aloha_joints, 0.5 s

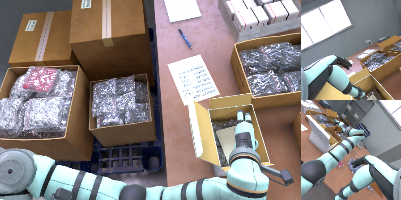R joints 151 36 -86 106 -111 100 -110, 398 79 350, 0 0 -100, 100 0 0, 81, tips 13 -10 103, 18 89 104, 3 89 105. L joints 86 -2 29 62 -41 -116 114, 697 307 265, 35 39 -85, 10 -92 -38, 70, tips 13 2 104, 18 -81 105, 4 -81 105. Torso joints 155. Camera 501 58 941, -7 48 -88, 99 -5 -11
[1.498, -0.027, 0.497, 1.078, -0.720, -2.020, 1.986, 0.87, 0.013, 0.002, 0.104, 0.018, -0.081, 0.105, 0.004, -0.081, 0.105, 2.638, 0.626, -1.503, 1.845, -1.933, 1.753, -1.918, 1.00, 0.013, -0.010, 0.103, 0.018, 0.089, 0.104, 0.003, 0.089, 0.105, 0.155]

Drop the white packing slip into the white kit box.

[1.570, -0.037, 0.530, 1.034, -0.710, -2.067, 2.013, 0.87, 0.013, 0.002, 0.104, 0.018, -0.081, 0.105, 0.004, -0.081, 0.105, 2.639, 0.626, -1.503, 1.845, -1.932, 1.754, -1.918, 1.00, 0.013, -0.010, 0.103, 0.018, 0.089, 0.104, 0.003, 0.089, 0.105, 0.155]
